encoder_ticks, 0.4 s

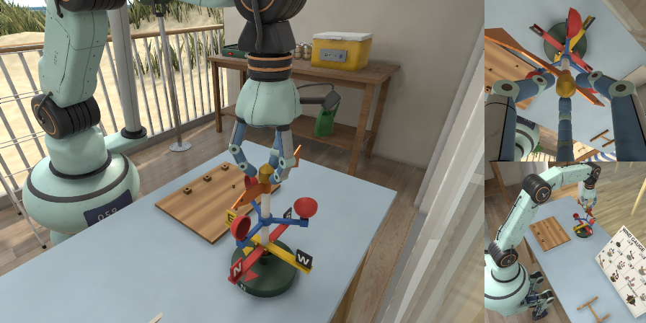R joints -8 24 66 -2 79 92, 551 76 1004, 0 0 -100, 12 -99 0, 31, tips 0 -24 146, 20 12 146, -20 11 147. Torso joints 155. Base. Camera 758 -238 1240, -55 66 -51, 78 63 -2
1954,2321,2798,2029,2945,3091,31,0,-24,146,20,12,146,-20,11,147,155,0,0,2048

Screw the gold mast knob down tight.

1955,2321,2799,2030,2944,2488,31,0,-24,146,20,12,146,-20,11,147,155,0,0,2048
